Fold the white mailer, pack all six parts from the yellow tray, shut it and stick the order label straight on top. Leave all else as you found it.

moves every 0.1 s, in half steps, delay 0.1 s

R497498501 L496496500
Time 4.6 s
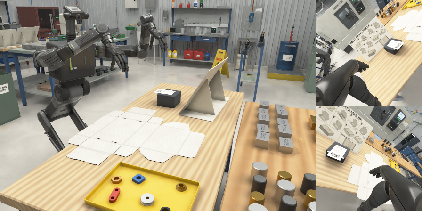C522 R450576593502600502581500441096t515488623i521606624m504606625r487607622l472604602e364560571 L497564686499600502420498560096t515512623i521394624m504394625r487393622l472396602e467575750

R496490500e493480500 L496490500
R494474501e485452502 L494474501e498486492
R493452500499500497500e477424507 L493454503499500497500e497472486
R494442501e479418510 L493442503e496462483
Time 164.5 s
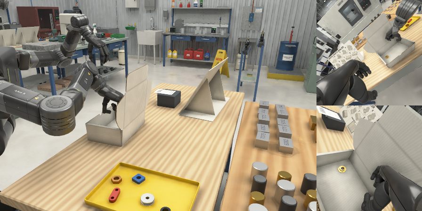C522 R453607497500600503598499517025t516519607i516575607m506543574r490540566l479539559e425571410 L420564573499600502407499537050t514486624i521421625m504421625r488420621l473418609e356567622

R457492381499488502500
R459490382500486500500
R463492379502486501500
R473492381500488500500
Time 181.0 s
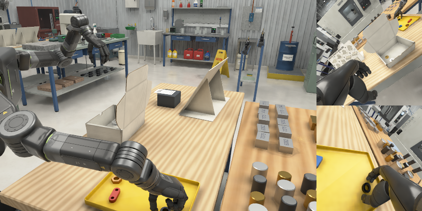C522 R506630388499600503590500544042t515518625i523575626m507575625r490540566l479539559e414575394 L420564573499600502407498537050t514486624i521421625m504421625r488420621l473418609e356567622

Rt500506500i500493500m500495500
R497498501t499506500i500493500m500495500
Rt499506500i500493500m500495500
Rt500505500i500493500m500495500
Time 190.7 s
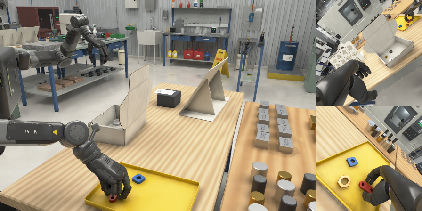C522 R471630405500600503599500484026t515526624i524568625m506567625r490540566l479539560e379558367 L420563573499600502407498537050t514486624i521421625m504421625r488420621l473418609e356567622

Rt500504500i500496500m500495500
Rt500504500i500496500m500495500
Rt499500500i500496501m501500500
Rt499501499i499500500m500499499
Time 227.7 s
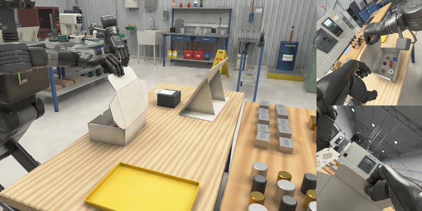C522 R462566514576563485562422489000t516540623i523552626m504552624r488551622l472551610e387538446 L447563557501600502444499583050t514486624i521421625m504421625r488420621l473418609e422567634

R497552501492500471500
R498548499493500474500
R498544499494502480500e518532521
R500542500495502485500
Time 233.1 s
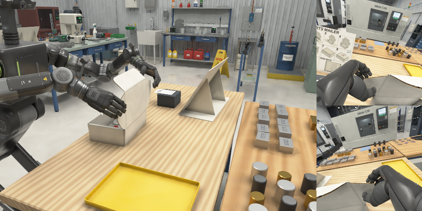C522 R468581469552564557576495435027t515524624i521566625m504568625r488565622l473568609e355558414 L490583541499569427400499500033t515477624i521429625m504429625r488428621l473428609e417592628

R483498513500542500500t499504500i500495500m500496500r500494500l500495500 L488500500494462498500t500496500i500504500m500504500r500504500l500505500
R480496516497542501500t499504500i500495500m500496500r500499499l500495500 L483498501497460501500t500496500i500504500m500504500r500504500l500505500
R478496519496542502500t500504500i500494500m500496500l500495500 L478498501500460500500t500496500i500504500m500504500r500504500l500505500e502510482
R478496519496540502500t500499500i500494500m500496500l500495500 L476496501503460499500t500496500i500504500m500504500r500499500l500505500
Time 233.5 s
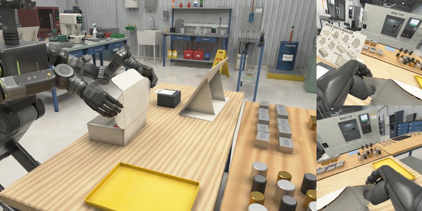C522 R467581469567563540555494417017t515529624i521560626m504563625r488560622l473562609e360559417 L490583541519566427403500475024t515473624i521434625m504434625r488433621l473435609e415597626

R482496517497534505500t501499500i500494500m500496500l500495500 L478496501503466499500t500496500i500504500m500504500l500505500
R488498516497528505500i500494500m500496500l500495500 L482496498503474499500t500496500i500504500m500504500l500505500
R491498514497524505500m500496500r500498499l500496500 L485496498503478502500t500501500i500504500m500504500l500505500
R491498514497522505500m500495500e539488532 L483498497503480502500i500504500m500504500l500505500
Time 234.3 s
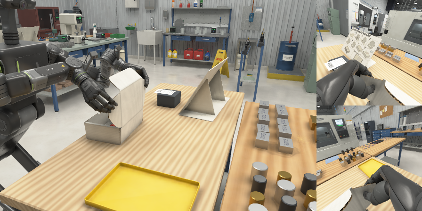C522 R463581472573568508519491402010t513527624i521551626m504553626r487564622l473553609e377556430 L485583541545569443420502440012t514470624i521446625m504442626r488429622l473447609e418598615

R498498506498506503500t504526491i498486494m500496497r501495498 L486496491505478503500t502490497i500504498m500504498r500502499
R500500496503490499500t505526491i498487494m501494497r501494498 L485498490506478502500t503480494i499509496m500507498r500504499
R500500486503482495500m501493497 L486496489508478503500t504474490i499511494m500508497
R500500486504480493500i501488495 L486496491508480503500t504476491i499508496r500505499
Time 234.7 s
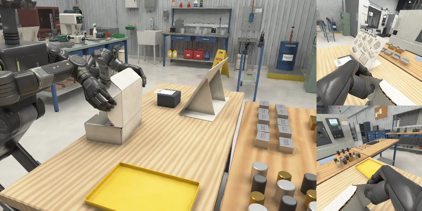C522 R463581473572569507518491402001t513533623i517546624m504552624r488560621l473549609e376557429 L483583540552571452430503429005t514466623i521450624m504443625r488431622l473447609e421597607

R502500485503480495500 L496496500503494502500m501509496r500505499l500501500
R503500488502478497500i500489495e464500470 L503498507498508499500t504480493e498498522
R505498489502478497500t504524491i496492496e465498473 L509498513492518497500i499507497m501510495
R503498488502478497500t503518494i497494497m500497499 L508498514492520497500t504479492m500509496l500501500
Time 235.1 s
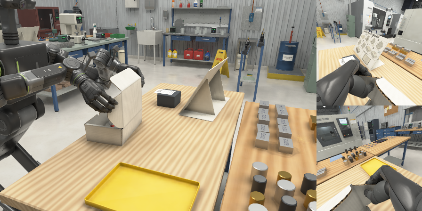C522 R464581472572566520532493406000t514532624i522545624m505550623r488558620l473549609e370557423 L482583539552572454431504428002t514465623i520451623m505444625r487433621l473448609e421597609

R501498487501478498500t501506499i501498499m500499500 L509498513494518498500
R500498486499474502500t501499500i503500500m500501500r500501500l500501500 L510498511497516498500
R500498486498472506500t500499500i502501501r500502500l500502500 L510498511497514498500
R501498487498472506500t500499499i502502501m500502499r500502500l500503500 L507498511497514498500
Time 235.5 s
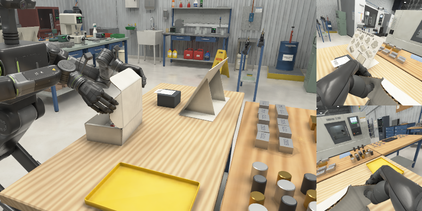C522 R464581471568566532548493412003t514530624i523546624m505552624r488559621l473550609e363558418 L484583540546570445422502437001t514465623i520451623m504445625r487434621l473449609e419598615

R503498492498472506500t500498500i501502501m500502500r500503500l500503500 L506498509496514500500
R502496494498472506500i501503500m500504500l500503500 L506498506496514500500t503484494i500506498m500507497l500501500
R495490492500478504500t501494500i502512500m500510501r500508501l500508500 L507498507499518502500t501495498i500502499m500502499r500501500
R490484489499488502500t501490500i500523499m500513501r500511501l500516500 L507498507502524501500t500501500i500500499m500499500r500499500l500499500
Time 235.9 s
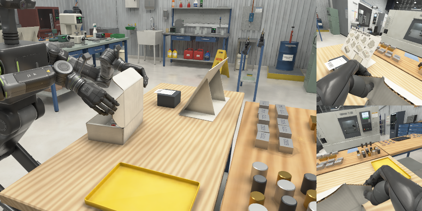C522 R464581470558569543563495423008t514529624i524548625m505555624r488563621l473554609e358557416 L485583541541568439416501445001t514464623i520450624m504445625r487435621l473450609e417598619

R488480490500494500500t501493500i498521499m500512501l499515500e480488490 L506498509505528503500t500502500i500499500r500498500l500498500
R488478490500496500500t501498500i497512500r499504500l500510500e480486490 L505498508504530505500t500502500i500498500m500498500r500497500l500497500
R488480490500496500500t500503500i497503501r499499500l500505500e482490491 L506496509504530505500t500502500i500498500m500497500r500496500l500496500
R488480490502496501500r500497500e483490494 L506492509503528502500t500502500i500498500e498478525
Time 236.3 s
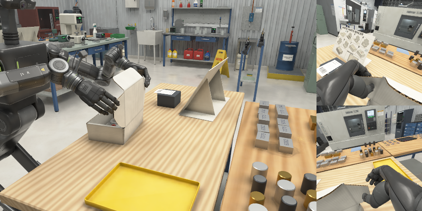C522 R462578468556569546567495426033t515522624i523570625m505569625r488572622l473570609e354555414 L485583542526571435407500462006t514467623i520449624m504443625r487433621l473447609e417596624

R489472484508498505500i499499500 L502476523503524502500t501508501i500488501m500490500r500492500l500488500
R492460479516500508500 L495460537501516503500t501509501i500485502m500489500r500492501l500487500
R496466481525506513500 L499454539496508510500t501506501i501487501r500495501l500487500
R501474487531510515500 L504454531491502518500r500499500l500491500
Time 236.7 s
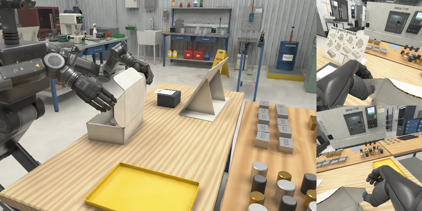C522 R460572465553568551567503426030t515524624i521569625m505569625r488570622l473572609e351552413 L485578546516572433403498476025t514474624i520436625m504433625r487425621l473435609e416591630

R507480493534514517500 L510462518486496526500i501497500r500502500
R511482490535514515500 L510474511483490530500r500504500
R510480492535514515500 L510480504481486533500r500505500
R508480491535514515500 L511480502481486533500r500504500
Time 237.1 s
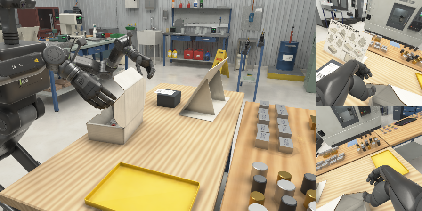C522 R463568462551560562559528424030t515524624i521569625m505569625r488570622l473572609e353552414 L487572550506567426406479473030t515475624i521431625m504431625r487427622l473428609e420587627

R508480491534514517500 L511478502483486534500
R511480490534514517500 L513478501483486534500
R510480492534514517500 L513480501481486533500
R511480493535514515500 L514482500481484533500
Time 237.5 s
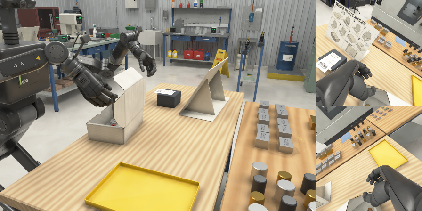C522 R465564459550551570547552429030t515524624i521569625m505569625r488570622l473572609e356551415 L490568550499558418417454469030t515475624i521431625m504431625r487430622l473428609e423583622

R510482492534514517500 L512482500481484533500
R509482494533514516500e512490507 L512480500481486533500
R505488496521510511500e508494505 L512482500481486533500
Re505494503 L512482500482486531500
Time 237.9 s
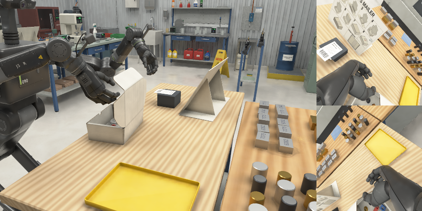C522 R468561457552540575534571439030t515524624i521569625m505569625r488570622l473572609e358550416 L493564550495546411433433469030t515475624i521431625m504431625r487430622l473428609e426579617

L506488502489492521500
hold
hold
hold
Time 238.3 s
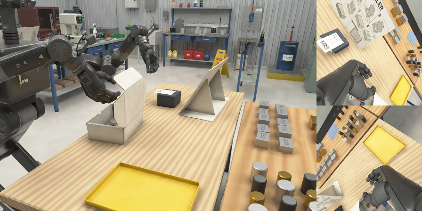C522 R468561457553539576533573440030t515524624i521569625m505569625r488570622l473572609e359550416 L495562550494539408443423471030t515475624i521431625m504431625r487430622l473428609e427578615

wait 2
R496496502
R496494502
L496496502
L496496502500498500500
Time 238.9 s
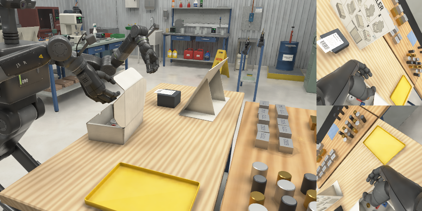C522 R468561457553539575533573440030t515524624i521569625m505569625r488570622l473572609e358550416 L495562550494539408443423471030t515475624i521431625m504431625r487430622l473428609e427578615

hold
hold
Li500499500
Lt515494500i501489501m500495502r500499500
Lt539476493i502464498m500477504r499488502l498496500
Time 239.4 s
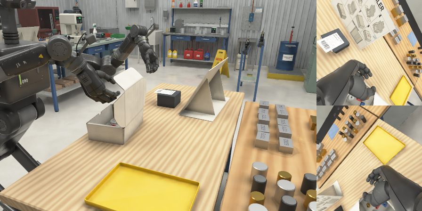C522 R468561457553539576533573440030t515524624i521569625m505569625r488570622l473572609e358550416 L495562550495539408443423470030t515475624i521430625m504430625r487430622l473428609e427578615

Lt550457477i504442484m500443496r497460499l494481497
Lt535443462i504445475m500432482r496443488l491468490
Lt502442456i503466479m501447475r497448480l490460481
Lt492464471m501477485l494473484
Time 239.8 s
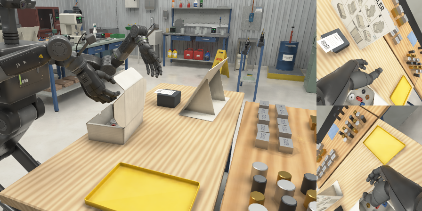C522 R468561457553539576533573440030t515524624i521569625m505569625r488570622l473572609e358550416 L495562550495539408443423470043t571424596i525368608m504365618r484381617l465402603e427578615

Lt487482486i501492492m501490491
Lt493494496m500494494r499491491l499493493
Rt501500500i500501500 Lt495497499m500496495l499495494
Rt515507501i500511501m499505502r500501500 Lt497499501l499496496
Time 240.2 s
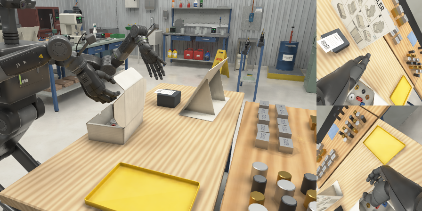C522 R468561457553539576533573440030t515524624i521569625m505569625r488570622l473572609e358550416 L495562550495539408443423470030t557397574i527357597m505348603r483358601l461380588e427578615

Rt539524493i502536497m499524504r499512502l498504500
Rt549544478i504558484m499557496r497540499l494519497 Lt499500500
Rt535557462i504555475m500568482r496555490l491533491 Lt501500499
Rt503558456i503533480m501553476r496558474l490540481 Lt500500499
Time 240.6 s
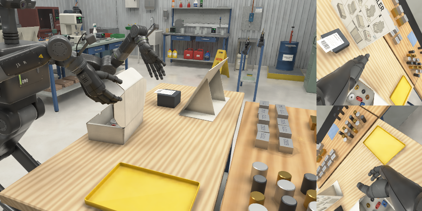C522 R468561457553539576533573440040t554546618i523606622m503597629r487586624l470578609e358550416 L495562550495539408443423470030t555396575i527356597m505347602r482355598l460377585e427578615

Rt490538470m501523485l494527484
Rt486518486i501508492m501510491l497514489
Rt492504499m500506494r500505495l499507493
R498498506t496502500r500502498l499505494 L497500498
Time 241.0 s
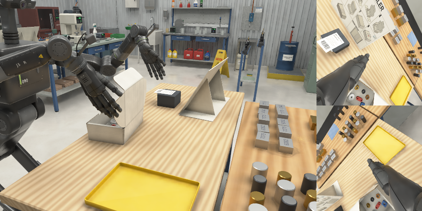C522 R468561457553539576533573440028t558603574i527641599m504650606r483644599l461619590e358550416 L495562550495539408443423470030t555396574i527356597m505347602r482355598l460377585e427578615

R505506527499500494500 L491510485499494497500
R512516552498502492500 L484520469498488492500
R516524565498502492500 L480524461496484491500
R516520565497502493500t501500500 L480520461496486491500
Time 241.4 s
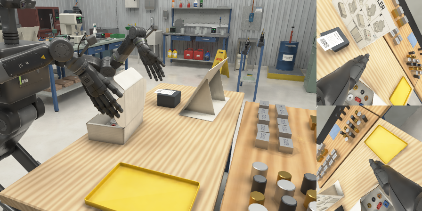C522 R470563463555538575535571439029t556604574i527644597m504653602r483645597l460623585e361551418 L493565546501539408442425468030t555396574i527356597m505347602r482355598l460377585e425583615

R515516555499502494500 L482514465499490494500
R511510550t499500500 L485510467499494497500
R508506540499502497500t497501500 L490504470
R505500534t496501500 L492500476
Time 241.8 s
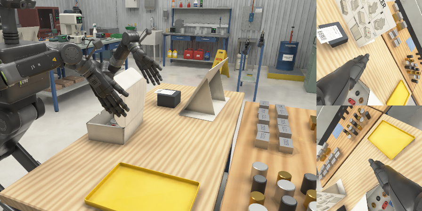C522 R473566473556537574536570438030t557604574i527644597m504653602r483645597l460623585e365552420 L491568539508538408442426465030t555396574i527356597m505347602r482355598l460377585e425586612

R503498525t499500500 L491498480
R500496519 L490498486
R493498515 L483498494l500499499
R488498511t501500500l500499501 L477496499l500499499
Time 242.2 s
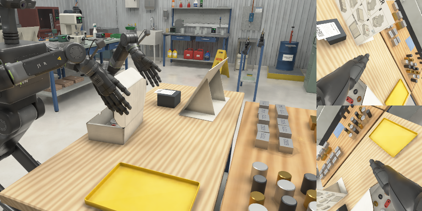C522 R474566478557537573536569437029t555604574i527644597m504653602r483645597l460623584e367552422 L490568535509538408442427465030t555396574i527356597m505347602r482355598l460376584e425587611

R483498513l500499501 L471496501e497506512
R480496516e493492496 L469498500l499501501e497506512
R481498519l500500501 L467500496500500500500l499502502
R481496519 L464498494l499502502
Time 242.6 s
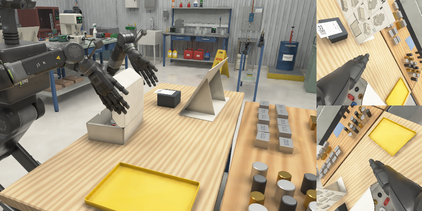C522 R471566480557537573536569437029t556604574i527644597m504653602r483645597l460624584e366551421 L485568535509538408442427464030t555396574i527356597m505347602r482355598l460374582e424588613

R482498522l500498503 L464496489
R483498523l500496505 L468496487l500504504
R489498517 L479496489
L488498493
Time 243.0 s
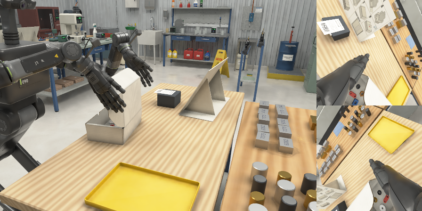C522 R468566484557537573536569437029t555604574i527644597m504653602r483645597l460625583e365550421 L479568534509539408442427464030t555396574i527356597m505347602r482355598l459374581e424589613

Rl499496504 Ll500504505
hold
hold
Ll501505505
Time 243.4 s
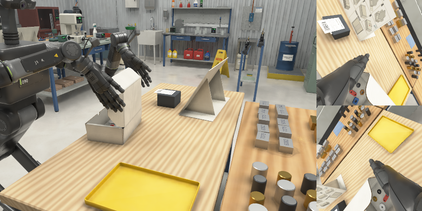C522 R467566484557537573536569437029t555604574i527644597m504653602r483645597l460623585e365550421 L478568533509539408442427464030t555396574i527356597m505347602r482355598l460376584e424589613

Ll501505505
R496498510503498499500 L490496494l501505505
R487498525503496499500 L471496486498496499500l500504504
R481498538501496498500 L457496478498494499500l500504504
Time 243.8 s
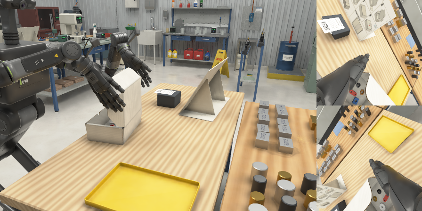C522 R467566485556537574537569437029t555604574i527644597m504653602r483645597l460623585e366550421 L477568533509538408442427464030t555396574i527356597m505347602r482355598l460380587e423590612

R483498541501500498500l500498503 L459498472497494501500l500503504
R491498544501504498500 L469498466499494502500
R499498542502508501500 L479498463500492500500l500502502
R508500543502508501500l501498502 L488498459500490500500l500500501
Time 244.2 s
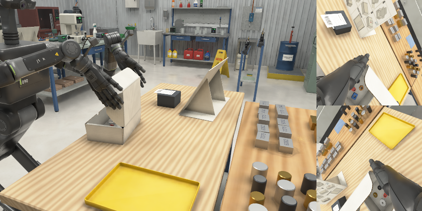C522 R464566493557537574537569437029t555604574i527644597m504653602r483645597l460623586e369550423 L470568527513538408444427462030t555396574i527356597m505347602r482355598l461381589e424591608

R518500542500508500500l501499501 L497500456499490502500l500499500
R520502536501508498500l501500500e531492526 L503500462499492502500
Rl501499501 L502500478l499500500
Rl500499501 Lm499501502l499500499
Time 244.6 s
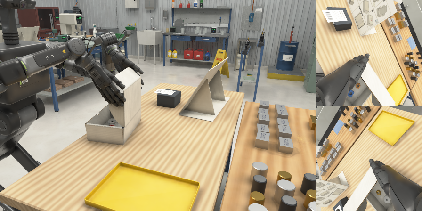C522 R468567499561537570533568435031t555604574i527644596m505656599r483646596l461623586e374548427 L471568520518539410446427458032t555396574i527355596m505344598r482354596l461379588e425589602

R498500506m500497503r499498502
R498498506503498499500i499498502m500497504 Li500502502m499503504r500502502l499499499
Rr499498503l500499500 L496500495496502500500l499498497
Ri499498502m499496504r499498503 Li499503503m500504505r500502502
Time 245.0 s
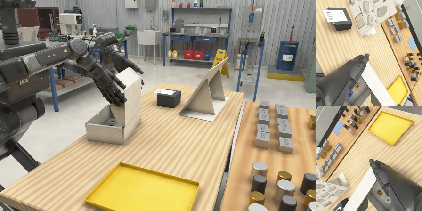C522 R468567499561538569532568434031t555604574i527644596m505656599r483646596l461622586e374548428 L471568520519539410446427457032t555396574i527355595m504343598r482354596l460379588e425589602

Ri499498503m499495505l499500500 Lm500505506r500502503l499499497
R492502509502498494500r499499501 L489502498496502495500m500506507l499498497
R473510513496498483500 L471510501495502482500i499503503r500503503l500498496
R455520519492498471500r499498502l500500499 L453520503494502472500i499503504m500507507l500498496
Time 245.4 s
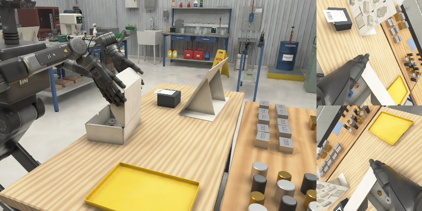C522 R467567499562537569534567434031t555604574i527644596m504655600r482646596l460622586e373548427 L470568520520539410445429457031t555396574i527356596m505344599r483354597l460379588e424591604

R446526522491496466500i499498502m500495505e476544475 L442526506494504465500i499503504m499507508r499503503l500497495
R447530523491496466500m499495505r500497503l500501499e483564482 L441530503492504464500m499507508l500498497
R452532524490496468500m499495506l500501500e489594491 L445534501492504464500i498502502r499503503l499498497
R454536523491496466500i498498502e488612497 L448538500491504466500r499502503
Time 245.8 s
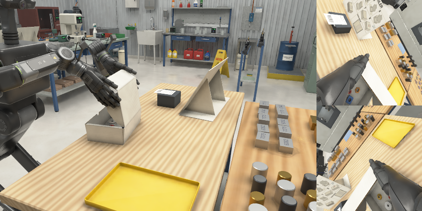C522 R457570502569529566547551428030t555604574i527644596m505654600r482645597l460623584e370559423 L460572523529532410429443458030t555396574i528357597m505346601r483355597l461378587e418601612

R456540522491496466500i498497503e481616500 L451542499493504467500m498507507
R458544521491496466500e476608504 L452544501493506467500i497501502
R461546520491496466500e471600508 L455546500493506467500m497507507r499501501
R463548521492496464500i497497504m499495506e466592509 L458548499491506466500i497502503r500502502l500498498
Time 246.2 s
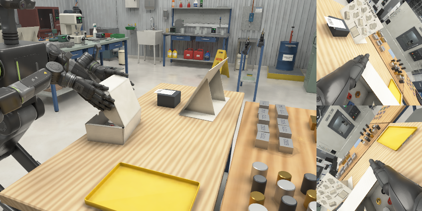C522 R448576505575520564557532424030t555604574i528644596m505654601r483645597l460623585e366579424 L451579524536522409417462458030t555396574i527356596m506346601r482355598l460379587e408610620

R466548521493496467500t500500501e461586509 L461548499493506467500m497507508
R467548519493494470500m498495506r499498503e456584510 L463548498493506470500m496507508r500501501l500498497
R470542517495494478500e455576512 L466542497494506480500i498504504
R473538516498494485500t501499500i497495505e455566512 L470538495494508487500
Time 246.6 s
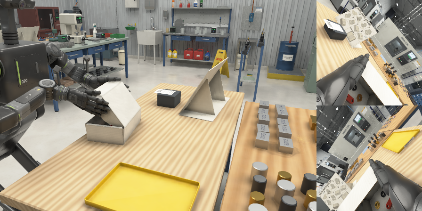C522 R440584507578508562561513422031t556604575i527645595m504654601r482645597l460623585e359594426 L444587526540512409411481459031t555396574i526355595m505346602r482355598l460378586e396618627

R478530517t500500499m499494506r500499501e463548510 L473530495l500499499
R479526515i498495506e467538507 L474528496r500501501
R479526515m498494506e468538510 L476526497l499497496e465520506
R481522504r500498502e457536504 L482522505i499504505e461518513
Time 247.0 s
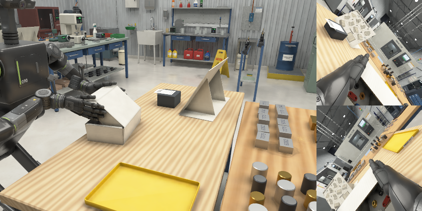C522 R435589508578505562562509422031t556604574i526645595m505654601r482645597l460623585e352603428 L439592526539509409410485460031t555396574i526355595m505346601r482355598l460377586e389621630

R481508478i498494507e439522488 L495508527m497507507e472496537
R482492450499494502500e425498469 L507492549500506500500i499505505e490462567
R482482434492494502500i499496504l500501499e424478456 L516480565507510497500i500502502m498505505r501500500l500500499e502436591
R486478437481492504500i501502498m501503497r500501499l500499500e433464456 L517476563513514494500i501498498m501497497r500499499l500499498e496428592
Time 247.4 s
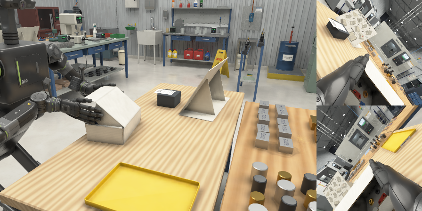C522 R432590504577505564563510423025t556604574i525640601m503649607r482643599l460623585e343605426 L438593531537509408409484462026t555396574i525359600m502352607r482356599l460376584e386619636

R489476450472490506500i502504495m501505495r500502498l500499500e453460463 L515478552521520490500i501497497m503495494e498422586
R493476462464488508500e475448465 L511480538524524484500m503495494l500499498
R496478469461488509500e489438465 L511482531527526484500
R498476470461488509500e492430464 L513480527528528485500m500498499
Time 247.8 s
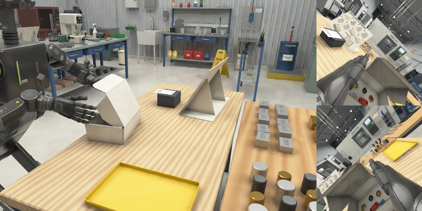C522 R429586494571522566569497427029t556604574i526643597m504653602r482645597l460622585e333594416 L440589542525520405404497474029t555396574i526357597m504348603r482355598l460378587e386599656

R495476471461488509500 L513480527528528485500
R494476472461488509500 L513482525528528485500
R494474472460488510500 L513484525527528484500m500500499
R494474472460486510500 L517486525527526484500m500501500
